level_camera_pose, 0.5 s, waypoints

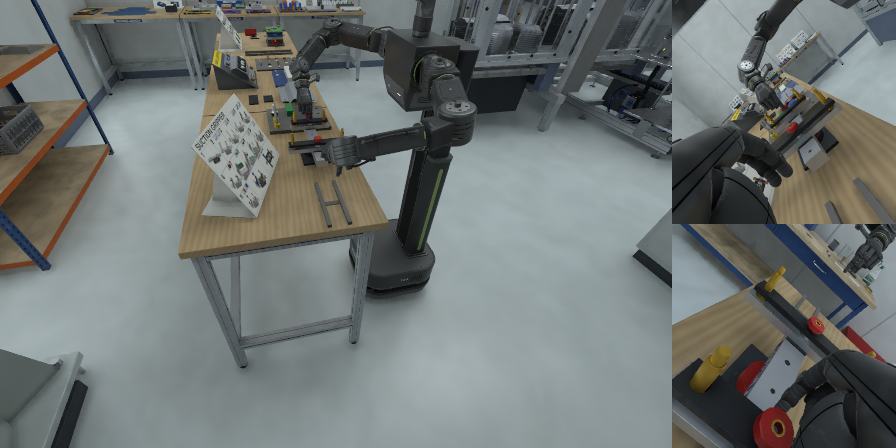R -107 584 1340, 2 100 -2, 23 -2 -97, 17, tips 9 19 105, 15 59 106, 5 38 58, -9 35 52, -18 34 48. L 11 525 849, -8 94 33, 23 34 -91, 52, tips 13 -7 105, 20 -71 106, 6 -72 105, -9 -34 55, -18 -33 50. Base. Camera 1595, 1 67 74, 100 -2 0
R473646585502600498523498403017t500500500i500500500m500500500r500500500l500500500 L503631462492594533523534409052t500500500i500500500m500500500r500500500l500500500 B500500500

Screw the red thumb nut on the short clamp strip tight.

R473646585501600499523499403016t488502500i512498500m500500499
